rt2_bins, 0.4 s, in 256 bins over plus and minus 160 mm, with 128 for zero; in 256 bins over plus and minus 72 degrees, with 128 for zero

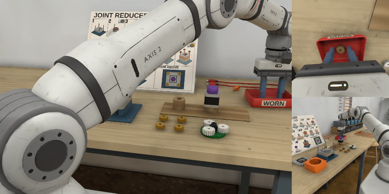R 663 -416 21, -1 0 -100, -15 99 0, 40. Base. Camera -222 -220 334, 91 21 -35, 22 -97 -1

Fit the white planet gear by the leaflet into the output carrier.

0 132 142 162 128 128 132 162 128 128 128
